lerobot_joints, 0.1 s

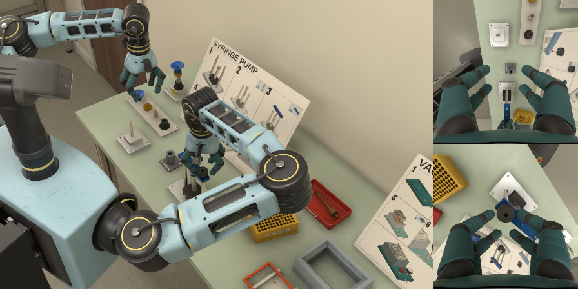R joints 111 42 -105 117 -80 79 137, 421 -113 167, 8 4 -100, -43 90 0, 33, tips 18 -25 131, 19 25 132, -19 14 128, -19 -15 128. L joints 114 35 -100 89 -71 96 33, 497 149 251, 0 3 -100, 94 -35 -1, 49, tips 19 33 131, 19 -33 131, -19 -33 131, -19 33 131. Torso joints 756. Base. Camera -255 -612 1069, 59 40 -70, 56 -83 0
{"right_j1.pos": 111.3, "right_j2.pos": 42.2, "right_j3.pos": -104.7, "right_j4.pos": 116.9, "right_j5.pos": -79.9, "right_j6.pos": 79.5, "right_j7.pos": 136.7, "right_grip.pos": 30, "right_thumb_x.pos": 18.2, "right_thumb_y.pos": -25.0, "right_thumb_z.pos": 131.5, "right_index_x.pos": 18.6, "right_index_y.pos": 24.6, "right_index_z.pos": 131.6, "right_middle_x.pos": -18.6, "right_middle_y.pos": 13.8, "right_middle_z.pos": 128.1, "right_ring_x.pos": -18.6, "right_ring_y.pos": -15.1, "right_ring_z.pos": 128.4, "left_j1.pos": 114.4, "left_j2.pos": 34.9, "left_j3.pos": -99.9, "left_j4.pos": 89.4, "left_j5.pos": -71.4, "left_j6.pos": 95.6, "left_j7.pos": 32.9, "left_grip.pos": 44, "left_thumb_x.pos": 18.7, "left_thumb_y.pos": 32.6, "left_thumb_z.pos": 130.8, "left_index_x.pos": 18.6, "left_index_y.pos": -32.6, "left_index_z.pos": 130.7, "left_middle_x.pos": -18.6, "left_middle_y.pos": -32.9, "left_middle_z.pos": 131.0, "left_ring_x.pos": -18.6, "left_ring_y.pos": 32.5, "left_ring_z.pos": 131.0, "t1.pos": 755.5, "forward.pos": 0.0, "left.pos": 0.0, "turn_left.pos": 0.0}

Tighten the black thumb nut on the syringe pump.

{"right_j1.pos": 109.2, "right_j2.pos": 42.7, "right_j3.pos": -102.6, "right_j4.pos": 116.8, "right_j5.pos": -78.2, "right_j6.pos": 79.4, "right_j7.pos": 99.6, "right_grip.pos": 31, "right_thumb_x.pos": 18.2, "right_thumb_y.pos": -25.7, "right_thumb_z.pos": 131.4, "right_index_x.pos": 18.6, "right_index_y.pos": 25.9, "right_index_z.pos": 131.1, "right_middle_x.pos": -18.6, "right_middle_y.pos": 23.7, "right_middle_z.pos": 130.6, "right_ring_x.pos": -18.6, "right_ring_y.pos": -23.6, "right_ring_z.pos": 130.9, "left_j1.pos": 114.4, "left_j2.pos": 34.9, "left_j3.pos": -100.0, "left_j4.pos": 89.5, "left_j5.pos": -71.5, "left_j6.pos": 95.6, "left_j7.pos": 33.0, "left_grip.pos": 44, "left_thumb_x.pos": 18.7, "left_thumb_y.pos": 33.4, "left_thumb_z.pos": 130.8, "left_index_x.pos": 18.6, "left_index_y.pos": -32.9, "left_index_z.pos": 130.8, "left_middle_x.pos": -18.6, "left_middle_y.pos": -33.7, "left_middle_z.pos": 131.0, "left_ring_x.pos": -18.6, "left_ring_y.pos": 33.6, "left_ring_z.pos": 131.1, "t1.pos": 756.2, "forward.pos": 0.0, "left.pos": 0.0, "turn_left.pos": 0.0}
